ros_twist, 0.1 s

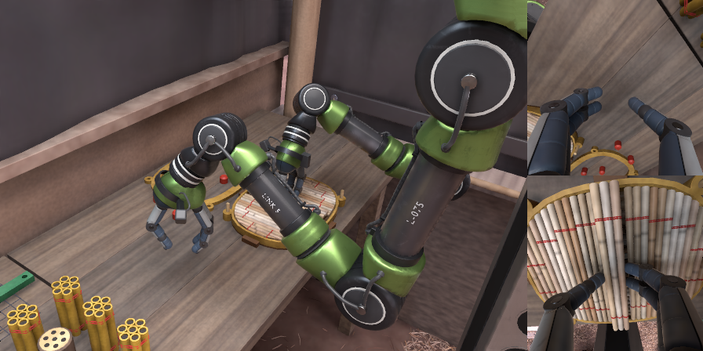R 407 -87 43, 2 0 -100, -11 -99 0, 27, tips 0 -22 145, 12 21 146, -12 22 147. L 492 223 98, 0 0 -100, 87 50 0, 36, tips 0 27 145, 12 -26 147, -12 -26 146. Base. Camera 91 787 675, 34 -78 -53, -90 -43 5

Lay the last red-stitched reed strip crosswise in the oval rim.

right_twist: {linear: {x: 0.002, y: -0.008, z: -0.009}, angular: {x: 0.00, y: 0.00, z: 0.00}}
right_gripper: {position: 0.011}
right_thumb: {thumb_x: 0.000, thumb_y: 0.000, thumb_z: 0.000}
right_index: {index_x: 0.000, index_y: 0.000, index_z: 0.000}
right_middle: {middle_x: 0.000, middle_y: 0.000, middle_z: 0.000}
left_twist: {linear: {x: 0.000, y: 0.000, z: 0.000}, angular: {x: 0.00, y: 0.00, z: 0.00}}
left_gripper: {position: 0.036}
left_thumb: {thumb_x: 0.000, thumb_y: 0.000, thumb_z: 0.000}
left_index: {index_x: 0.000, index_y: 0.000, index_z: 0.000}
left_middle: {middle_x: 0.000, middle_y: 0.000, middle_z: 0.000}
cmd_vel: {linear: {x: 0.000, y: 0.000}, angular: {z: 0.00}}
